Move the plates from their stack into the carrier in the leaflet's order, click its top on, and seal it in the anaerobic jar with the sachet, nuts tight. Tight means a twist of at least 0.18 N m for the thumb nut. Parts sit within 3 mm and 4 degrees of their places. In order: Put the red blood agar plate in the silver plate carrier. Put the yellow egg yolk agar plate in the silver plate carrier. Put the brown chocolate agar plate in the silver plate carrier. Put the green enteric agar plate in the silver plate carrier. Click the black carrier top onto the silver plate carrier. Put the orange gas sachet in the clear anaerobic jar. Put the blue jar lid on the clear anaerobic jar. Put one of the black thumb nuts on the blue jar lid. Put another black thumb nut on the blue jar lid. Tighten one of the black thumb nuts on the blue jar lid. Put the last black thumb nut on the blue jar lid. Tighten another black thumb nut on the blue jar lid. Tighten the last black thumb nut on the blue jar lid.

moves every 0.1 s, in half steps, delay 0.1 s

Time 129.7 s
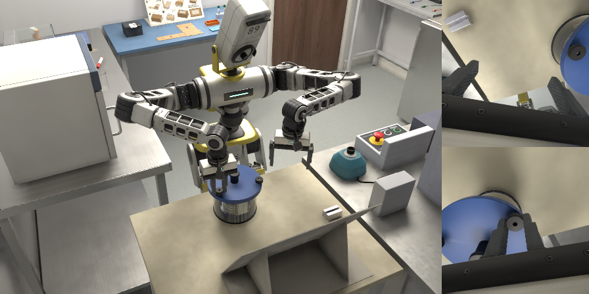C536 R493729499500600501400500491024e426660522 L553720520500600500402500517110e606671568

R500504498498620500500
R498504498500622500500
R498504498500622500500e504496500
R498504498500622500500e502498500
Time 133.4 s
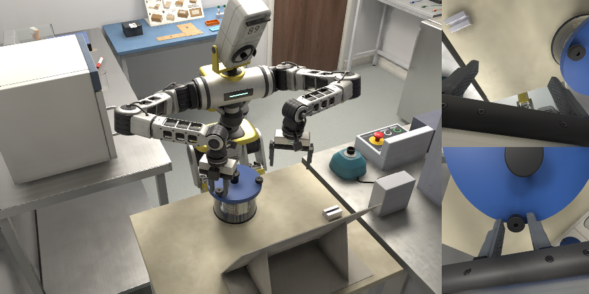C536 R493729499500600500599500488036e424671519 L552720519500600500402500518110e606671568

R500498500500380500500e500508498
R500500500502406500485
R500502500500454500500
R500500500500488500500
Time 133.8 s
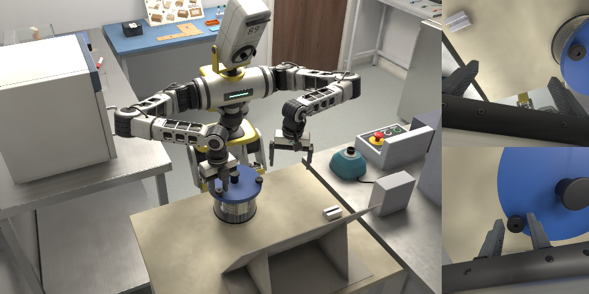C536 R493729499500600500581500558025e424672519 L552720519500600500402500517110e606671568

hold
R500500500500526500494
R500500500500570500500
R500502500500600500500
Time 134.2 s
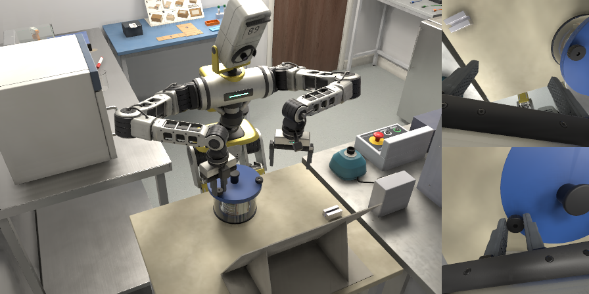C536 R493729499500600500588500548025e424672519 L552720519500600500402500517110e606671568

R500502498500610500500e502488502
R498502498500612500500e502486502
R498502498500612500500e500488502
R498502498500612500500e500490502
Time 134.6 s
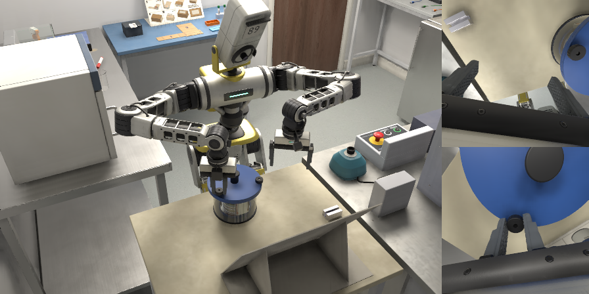C536 R493729499500600500595500469025e424670519 L553720520500600500402500518110e606671568

R498502498500612500500e502492502
R496502498500614500500e502492502
R496502498500614500500e502490502
R496502498500612502500e502490502
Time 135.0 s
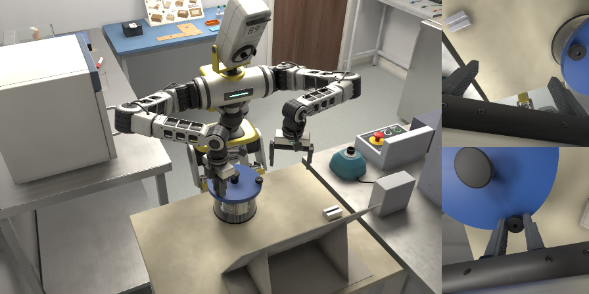C536 R493729499500600500541500409025e424668520 L553720520500600500402500517110e606671568

R496502498500612502500e502490502
R496502500500612502500e502490504
R496502500500612502500e502488504
R496502500500612502500e502488504
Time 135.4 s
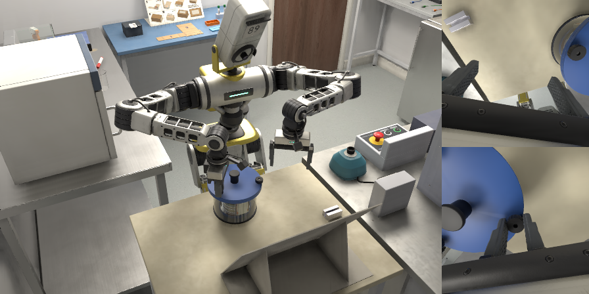C536 R493729498500600500460500408025e425665520 L553720519500600500402500517110e606671568

R496502502500612502500e502486502
R498502502500612500500e504486502
R498502502500612500500e504486504
R498502502502612500500e506488505
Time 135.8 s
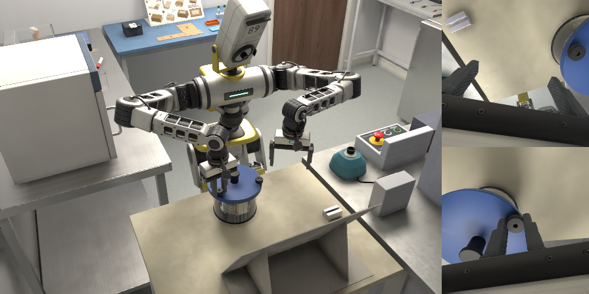C536 R493729498500600500405500468025e425662521 L552720519500600500402500518110e606671568

R498502502502612500500e506486505
R498502502500612500500
R500502502500612500500
R500502502502612500500
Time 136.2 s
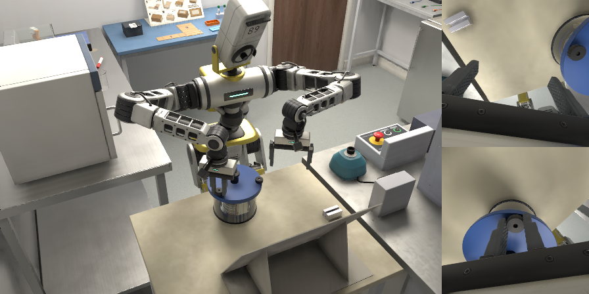C536 R493729498500600500413500549025e426660522 L553720519500600500402500517110e606671568

R500502502500612500500
R500502502500612500500e507478507
R500500502500612500500
R500500502500588500500
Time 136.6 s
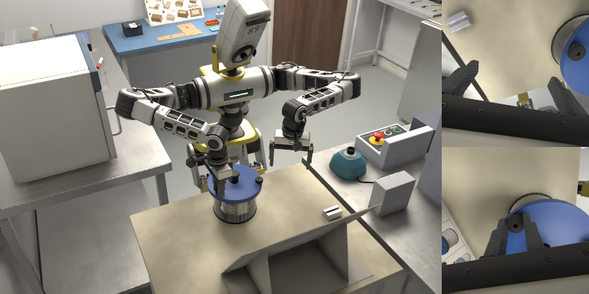C536 R493729498500600500477500597025e428656523 L552720519500600500402500518110e606671568

R500500500500544500500
hold
hold
R500500500500500500514
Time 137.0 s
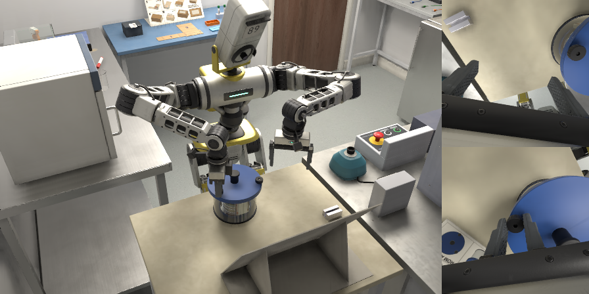C536 R492729498500600500507500600025e428655524 L552720519500600500402500518110e606671568

R500500500500500500511
hold
hold
R500500500500492500500
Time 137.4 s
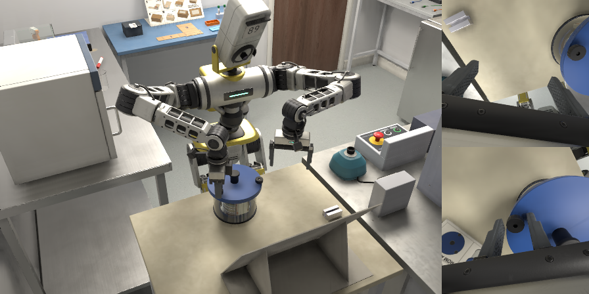C536 R492729498500600500507500600036e428655524 L552720519500600500402500518110e606671568

R500500500500450500500
R500500500500406500500
R500500500500386500500
R502502500500382500500e496516496
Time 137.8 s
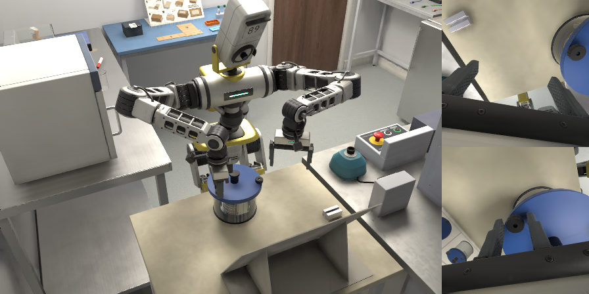C536 R493729498500600500461500592036e427658523 L552720519500600500402500517110e606671568

R500500500502380500500e496512496
R500500500500380500500e494514495
R500500500500380500500e494516495
R500502500500380500500e496516496
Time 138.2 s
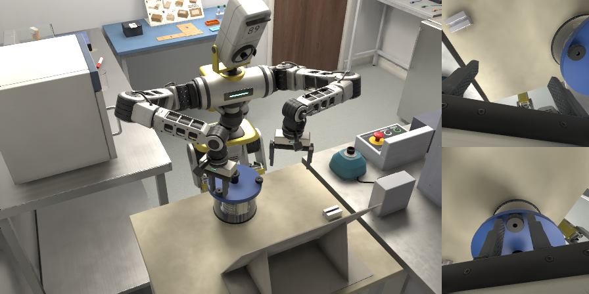C536 R493730498500600500404500528036e426661522 L552720519500600500402500517110e606671568

R500498498500382500500
R500500500500382500500
R500500500500380500500
R500500500500380500500e498512496
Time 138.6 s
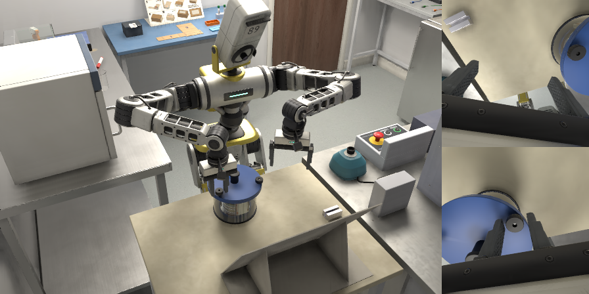C536 R493730498500600500417500444036e425665521 L552720519500600500402500517110e606671568

R500500500500380500500e498508498
R500500500500380500500e498510498
R500500500500380500500e496512498
R500500500500382500500e498512498
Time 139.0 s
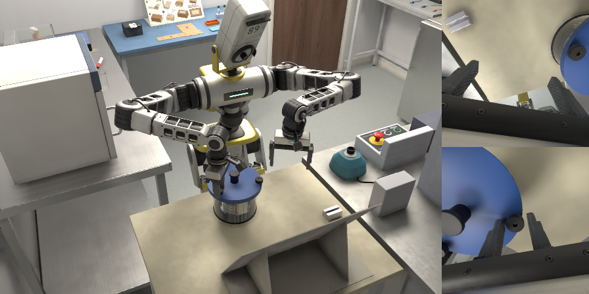C536 R493729498500600499492499400036e424667520 L552720519500600500402500518110e606671568

R500500500500382500500e498512498
R500500500500380500500e498510498
R500500500502380500500e498510496
R500502500502380500500e500510496
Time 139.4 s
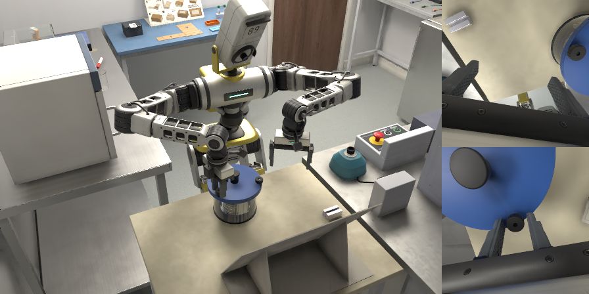C536 R493729499500600499572500431036e424670519 L552720519500600500402500518110e606671568

R500500500500380500500
R500500500500382500500
R500500500500382500500
R500502500500388500485e500506500
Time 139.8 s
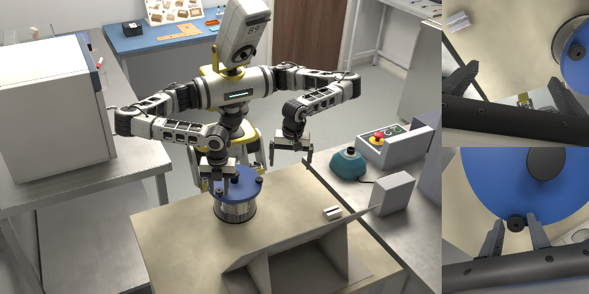C536 R493729498500600500599500512036e424672519 L552720519500600500402500518110e606671568

R500500500500430500500
R500498500500474500500
hold
R500498500500508500500
